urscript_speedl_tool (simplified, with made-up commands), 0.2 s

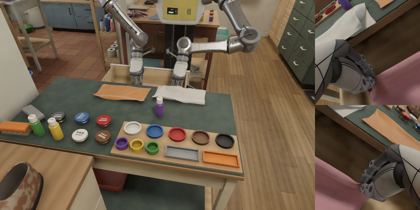R -95 630 963, 7 100 -1, -17 0 -99, 0, tips 17 43 134, 24 58 135, 6 58 135, -11 54 132. L 96 630 930, -7 100 2, 17 0 99, 0, tips 18 -46 134, 25 -61 136, 7 -59 135, -11 -54 131. Base. Camera 1376, 0 63 78, 100 0 0

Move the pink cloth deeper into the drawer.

right: speedl(in_tool([0.000, 0.052, 0.069, 0.00, 0.00, 0.00]), a=5)
right: rq_move(255)
right: set_thumb([0.000, 0.000, 0.000])
right: set_index([0.000, 0.000, 0.000])
right: set_middle([0.000, 0.000, 0.000])
right: set_ring([0.000, 0.000, 0.000])
left: speedl(in_tool([-0.009, -0.053, 0.067, 0.02, -0.02, 0.00]), a=5)
left: rq_move(255)
left: set_thumb([0.000, 0.000, 0.000])
left: set_index([0.000, 0.000, 0.000])
left: set_middle([0.000, 0.000, 0.000])
left: set_ring([0.000, 0.000, 0.000])
set_base([0.000, 0.000, 0.00])
